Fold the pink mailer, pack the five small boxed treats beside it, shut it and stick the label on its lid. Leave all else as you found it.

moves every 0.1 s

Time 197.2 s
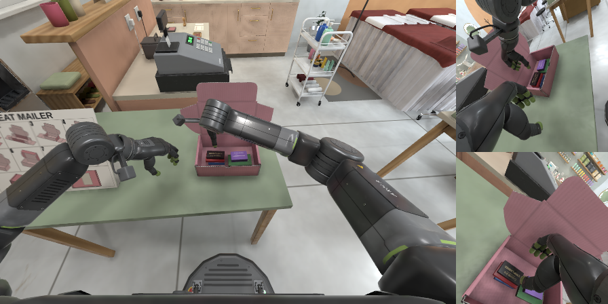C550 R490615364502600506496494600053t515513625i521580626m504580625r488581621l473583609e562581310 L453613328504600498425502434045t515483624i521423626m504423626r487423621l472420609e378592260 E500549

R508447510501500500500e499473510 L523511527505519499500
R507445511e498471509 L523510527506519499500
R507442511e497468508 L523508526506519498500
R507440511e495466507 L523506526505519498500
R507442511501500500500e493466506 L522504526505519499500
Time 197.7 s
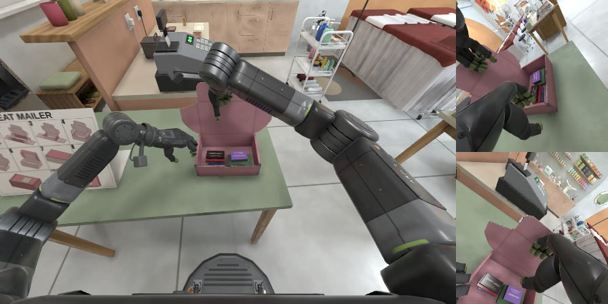C551 R493587370502600507497493600053t515513625i521580626m504580625r488581621l473583609e561565314 L464618342507600505407509463045t515483624i521423626m504423626r487423621l472420609e389598273 E500549

R511445516e496467504 L520507525505518499500
R517452522e499470502 L518514522505516499500
R524466532501500500500e501477501 L512526515503510500500
R528480540e501484500 L506536507502505500500
R523501532e502497500 L501530501
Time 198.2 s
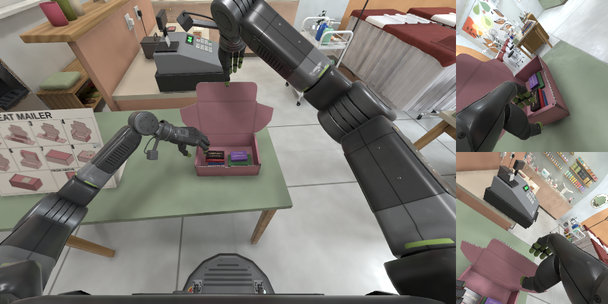C551 R502567384502600508496492600053t515513625i521580626m504580625r488581621l473583609e560552315 L471629351510599508402511486045t515483624i521423626m504423626r487423621l472420609e399601281 E500549

R510516515e504508499 L500513499
R503526504
R502526501
R502519500
hold
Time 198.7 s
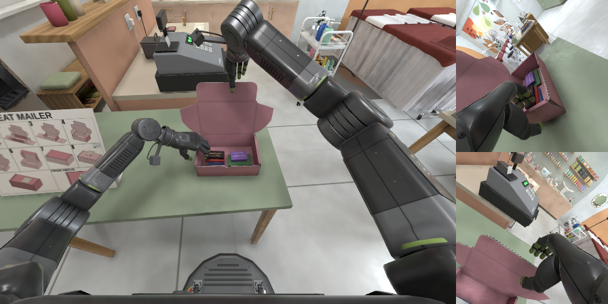C551 R505577389502600508496492600053t515513625i521580626m504580625r488581621l473583609e562557315 L471633351510599509402511486045t515483624i521423626m504423626r487423621l472420609e400603280 E500549

R501501499
hold
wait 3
R502498498 L502499499
R503498497 L502498499
L502498498
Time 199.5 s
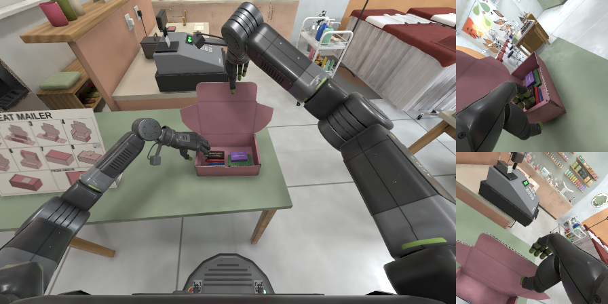C551 R505578388502600509496492600053t515513625i521580626m504580625r488581621l473583609e562558315 L471633351510599509402511486045t515483624i521423626m504423626r487423621l472420609e400603280 E500549

hold
L501499499
hold
Rt500501500i500499500m500499500r500499500l500498500 Lt500499500i500502500m500502500r500501500l500501500
Rt500505500i500495500m500495500r500495500l500494500 Lt500495500i500506500m500506500r500505500l500505500
hold
Rt500505500i500495500m500495500r500495500l500494500 Lt500495500i500506500m500506500r500505500l500505500
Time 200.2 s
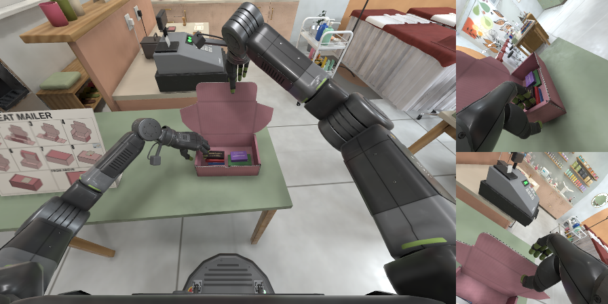C551 R505578388502600508496492600045t515516625i521577626m504577625r488577621l473578609e562558315 L471633351510599509402511486036t515479624i521428626m504428626r488427621l472424609e400603280 E500549

Rt500505500i500494500m500495500r500495500l500494500 Lt500496500i500506500m500506500r500505500l500505500
Ri500494500m500495500r500495500l500494500 Lt500496500i500506500m500506500r500505500l500505500
Rt500505500i500494500m500495500r500495500l500495500 Lt500496500i500506500m500506500r500505500l500505500
Rt500505500i500493500m500495500r500495500l500495500 Lt500495500i500506500m500506500r500505500l501505500
Rt500505500i500493500m500495500r500495500l500495500 Lt500495500i500506500m500506500r500504500l501505500
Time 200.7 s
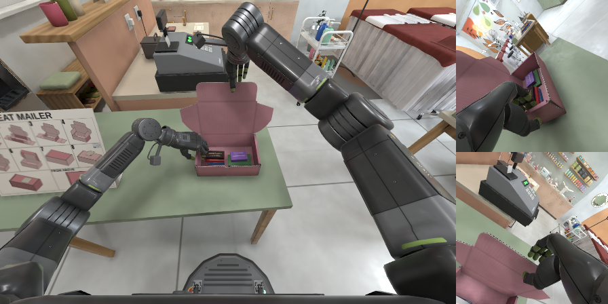C551 R505578388502600508496492600031t515523625i521568626m504569625r488570621l472569609e562558315 L471633351510599509402511486022t515474625i521437626m504437626r488434621l472432609e400603280 E500549

Rt500506500i500493500m500495500r500495500l500495500 Lt500495500i500506500m500506500r500505500l500505500
Rt500506500i500493500m500495500r500495500l500495500 Lt500495500i500506500m500506500r500505500l500505500
Rt499506500i500493500m500495500r500495500l500495500 Lt500495500i500507500m500506500r500505500l500505500
Rt499506500i500493500m500495500r500495500l500495500 Lt500495500i500507500m500501500r500505500l500505500
Rt500506500i500493500m500495500r500495500l500495500 Lt500497499i500503499m500502499l500507500
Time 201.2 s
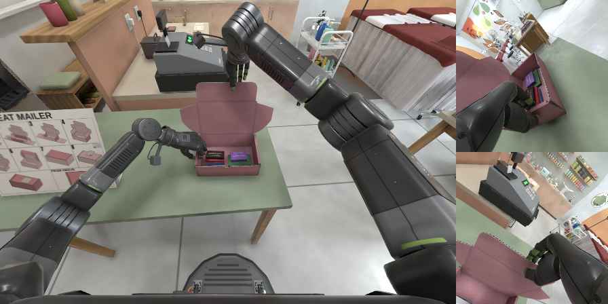C551 R505578388502600508496492600013t515531625i521557626m504561626r488562622l472561609e562558315 L471632351510599509402511486008t515468625i521446626m504443627r487441622l472440609e400603280 E500549

Rt500506500i500493500m500495500r500495500l500495500 Lt501487495i499506496m500505497r500502499l500509500
Rt500506500m500495500r500495500l500495500 Lt503476491i499511494m500508496r501504498
R501499498501500500500t500506500m499494500r500495500l500495500 Lt504471488i499513493m501508496l501502499
R501499496506500500500t500501499m499494499r500495500 Li499512494l501504499
R501501492513500500500t501509497i500493498m500498499r500493500l500494500 Lm501508497
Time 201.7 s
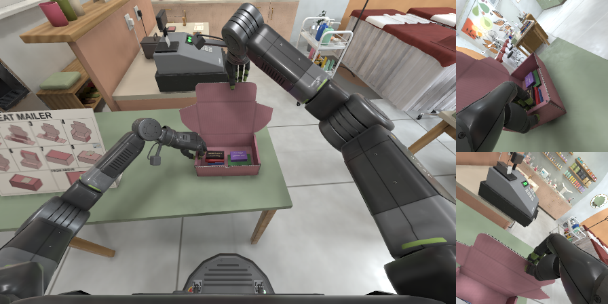C551 R505578388502599512496489599001t515536626i521551626m504553626r488554622l472554609e564559314 L471633351510599509402511487005t515466624i521448625m504445625r488442621l472444610e400603280 E500549

R501502489517500501500t502520492i499487495m501498497r500493500 Lt503472488i499513494r500503499l501504499
R502502488519500501500t503530487i498483493m501496497r500493498 Lm500508496l501505498
R501503488519500501500t504531486i498483492m500495497l501498499
R500504487519500501500m500496498r501494497
R500505487518500501500e516516493
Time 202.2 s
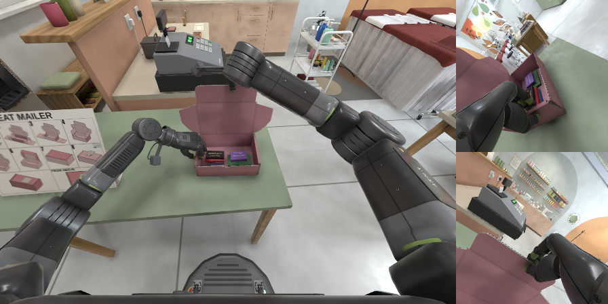C550 R505577384501591542496458591000t515537625i522550625m504551624r486551623l472551609e573568312 L471633351510599509401511487005t515466624i522448625m504445625r488442621l472445610e400603280 E500549

R501507486519500501500r502493497e516516492
R501509486519500501500
R501510486519500501500
R501513487518501501500
R500515486518501501500
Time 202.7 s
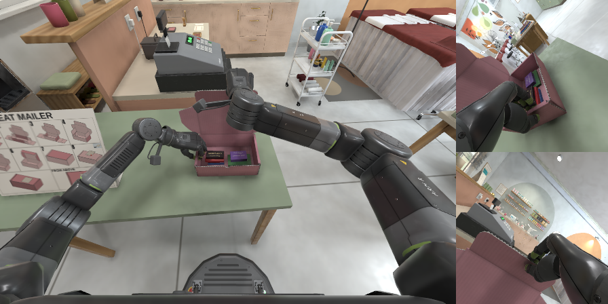C550 R505578379500572570496430572000t515538624i521551626m504552624r487552623l472551609e580576308 L471633351510599509401511487005t515466624i522448625m504445625r488442621l472445610e400603281 E500549

R500513490513500501500
R500509495506500501500t503528487i498481491r502491496l502498499
hold
hold
R500517493506500502500e503511494
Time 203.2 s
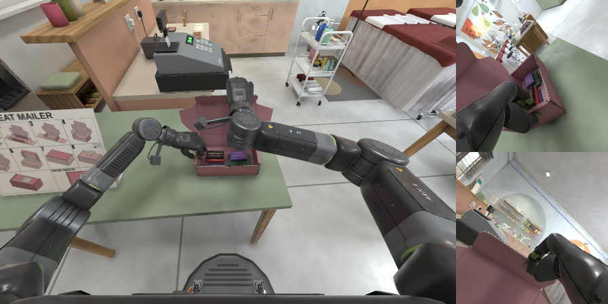C550 R505580376500562578496422562000t515539624i520551626m504552624r487552623l472551609e581580306 L471633351510599509401511487005t515466624i522448625m504445625r488442621l472445610e400603281 E500549

R500530486512499502500t503523491i500485494m500497499r502492496l502500500e505522488
R499540484514499501500t502519493i500487495m500498500e504529485
R499540490513499501500t501516494i498488495m500499500r501494497l500501501e500528486
R498540498512500501500t499516495m500501501r500497498e496524489
R499539504509500500500t500516495i497490496m500501500e493519491
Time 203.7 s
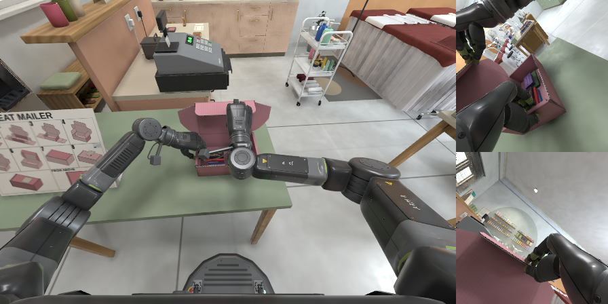C550 R505594372498542591498409542003t515533626i523550626m504553624r488550622l473551609e582591300 L471633351510599509402511487004t515466624i522448625m504445625r488442621l472446609e400603281 E500549

R499528505504500500500t501518495i498492497
R499515503t501519494r500499499l500499500
Lt504472488i497513495m500507497r500503499l502504499
Rt501516495i498492497r500501500
hold
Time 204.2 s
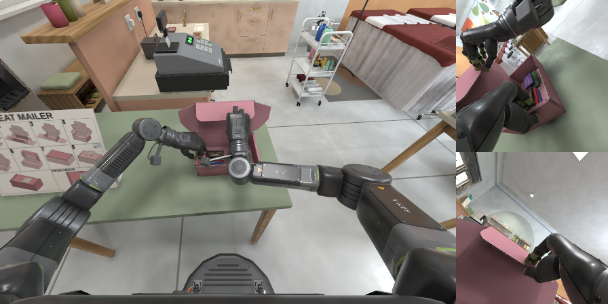C550 R505600373498537593498407537008t515531626i522552626m504557625r487549621l472550609e581594299 L471633351510599509401511487005t515466624i520447625m504445626r487442621l472446610e400603281 E500549

R500499500500500500500i499493497l500499500
hold
hold
Rt502517495i499492497
R500499500500500500500
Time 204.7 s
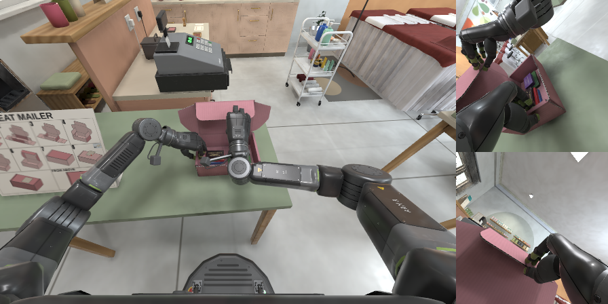C550 R505599373498536593498407536007t514532626i522552626m504556625r488550621l472549609e581594299 L471633351510599509401511487005t515466624i520447626m503445626r487442621l472446610e400603281 E500549

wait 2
R500502500
hold
Rt501508498i499496499m500499500 Lt502486495i500507497m501504498r500502499l501502499
Rt500499500i500501500m500499500 Lt499500500i500501500m500501500r500501500l499500500
Rm500501500r500501500l500501500 Lt500501500i500499500m500499500r500499500l500499500
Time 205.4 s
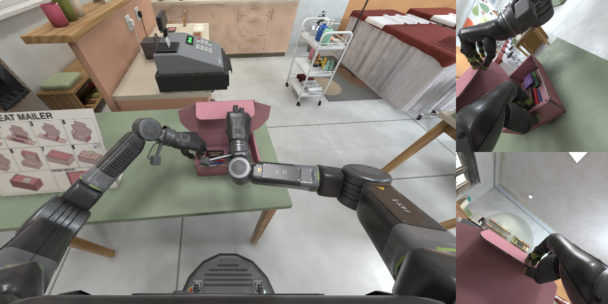C550 R505598373498535593499407535008t515531626i522553626m504555625r487550621l472549609e581594299 L471633351510599509402511487007t515467624i520446626m504445626r487442621l471446610e400603281 E500549

Rt500498500i500501500m500502500r500502500l500502500 Lt500501500i500498500m500498500r500498500l500498500
Rt500498500i500502501m500503500r500503500l500503500 Lt500501500i500498500m500497500r500497500l500497500
Rt500498500i500506502m500504500r500504500l500504500 Lt500502500i500497500m500497500r500497500
R501501500t500495499i500507499m500508500r500508500l500510500 Lt500507500i500489500m500491500r500492500l501487500
Rt501492499i500516496m500512500r500513500l500518500 Lt500512500i500485500m500488500r500491500l499484500
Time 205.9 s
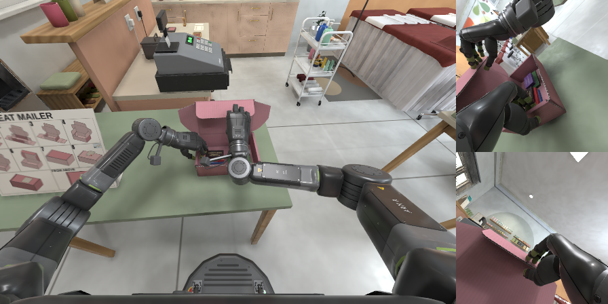C550 R505599373498536593498407536019t514527625i522560627m504562625r487558621l472557609e581594299 L471633351510599509402511486020t515472624i520439626m504437626r487436621l472437610e400603280 E500549

Rt501491499i500519496m500513500r500517501l500519500 Lt500509500i501486500m500488500r500490500l501486500
Rt500495499i499521495m500508500l500512500 Lt500504500l501491499
Ri499509499r500507500l500507500
Rt500501500i499497502r500504500
Ri500492503r500502500
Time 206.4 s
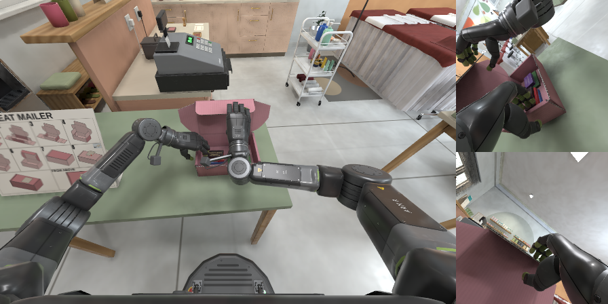C550 R505599373498536593498407536040t515521624i521577625m504573625r487574622l472574610e581594299 L471633351510599509402511486036t515479624i521428626m504428626r487428621l473425609e400603280 E500549

Rr500501500
Rr500499500
Ri500498500
R502498493498500499500 L501489498
R504496483497500499500i500498500 L501472497
R508492477495499500500i500498500m500498500 L497463499499498499500
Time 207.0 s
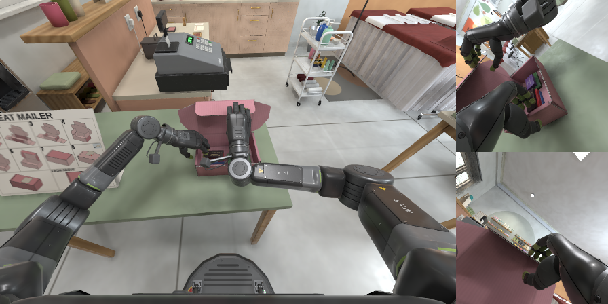C550 R505598370498538592497408538037t515521625i521573626m504573625r487573622l472574610e582594298 L471628350510599509402511486036t515479624i521428626m504428626r487428621l473425609e399601281 E500549

R513488479492498502500i500498500 L489468503496494498500
R517484486489496504500e525487496 L480479507493489497500
R519484492486495505500i499498500e528481497 L473489509491486497500
R522485497484495505500i500500499 L469496510490485496500
R525484500483495505500 L468499511490485496500
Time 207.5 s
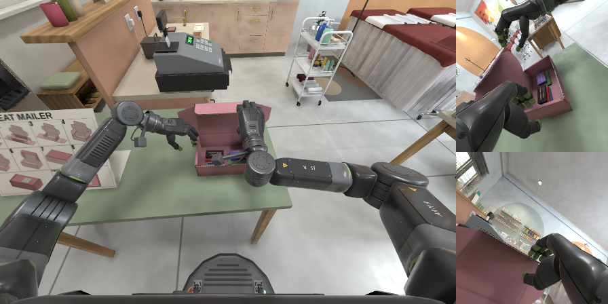C550 R513593364490556582500417556035t515521625i521571625m504572625r487573622l472575610e595588295 L461618354514599499407513467036t515479624i521427626m504428626r487428621l473425609e395597281 E500549

R526484503483495505500i500501500 L468500511490485496500
R525486504483494505500 L469499510490485496500
R525489507483494506500m500501500 L470499510490484496500
R524492509483495506500e525472490 L472499510491484496500
R524494513483495505500 L474497510491485496500
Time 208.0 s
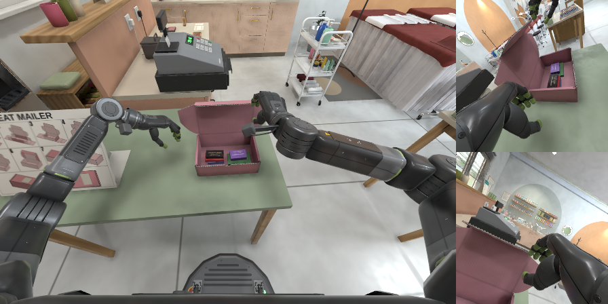C550 R525589366477576561500438578036t515521625i521572625m504572625r487573622l472575610e609575291 L445618361524596487421512440036t515479624i521427626m504428626r487428621l473425609e391595279 E500549

R523495516483494505500 L478494511490485496500
R521497518483494505500 L484491512490485496500
R521497520483495506500 L490489514490484496500
R520498520483495506500 L496485515490484496500
R521499520483495506500 L500482516490484496500
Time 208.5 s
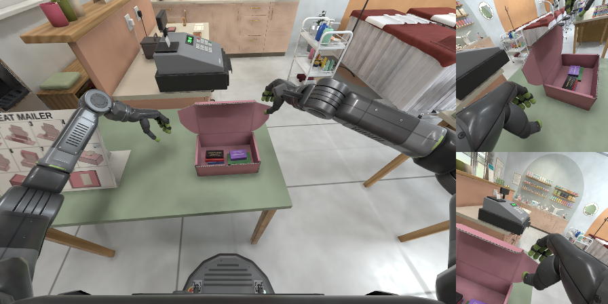C550 R535589375465588533496464593036t515521625i521572625m504573625r487573622l472575610e615564288 L438614368536590478441504420036t515479624i521427626m504428626r487428621l473425609e391591283 E500549

R520500519483495505500 L505480517491485496500
R519500520483495505500 L508478518490485496500
R518501521483494505500 L510478519490485496500
R516502522483494506500 L512477520490484496500
R513505521483495506500e476496522 L512477519491485496500
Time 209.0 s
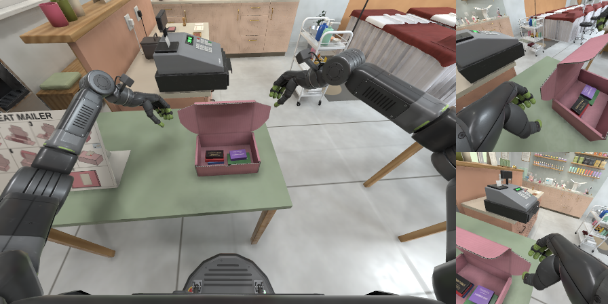C551 R543590384455589502489492599036t515521625i521572625m504573625r487573622l472575610e610559294 L442603379550583474464492407036t515479624i521427626m504428626r487428621l473425609e397585292 E500549

R510508521483495505500 L512475517491485496500
R506511520484495505500 L512477515491485496500
R502514519485495505500 L511479514491486496500
R500514516488496504500 L509482513492488497500
R500508508493498502500 L506488507496493498500
